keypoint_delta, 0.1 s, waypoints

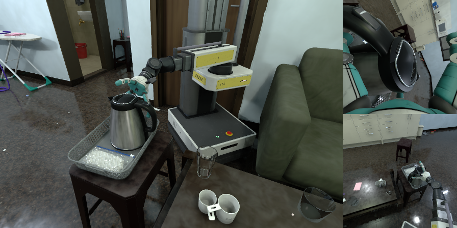R -177 347 624, -38 34 -86, -86 -47 19, 142, tips 0 -100 134, 87 50 135, -87 50 135. Camera 625, 1 53 85, 100 -2 0

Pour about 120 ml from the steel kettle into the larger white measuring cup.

R485499480505499500504499495i500500500m500500500
